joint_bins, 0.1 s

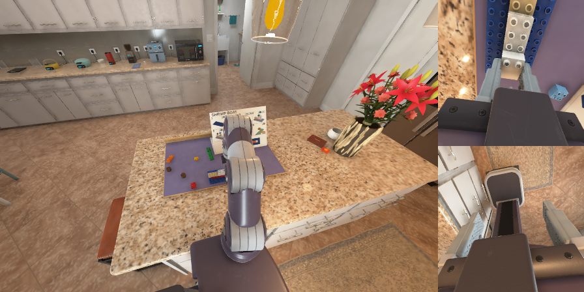R joints -15 1 6 125 0 48 15, 330 -114 1221, 0 0 -100, 0 -100 0, 94. L joints 78 37 32 82 5 29 96, 156 603 998, 5 1 -100, 2 100 1, 31. Torso joints 864. Base. Head 76 45. Camera -40 82 1743, 17 69 -70, 97 -24 0

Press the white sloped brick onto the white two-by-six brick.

128 128 128 128 128 128 128 255 128 128 128 128 128 128 128 113 128 128 128 128 128 128
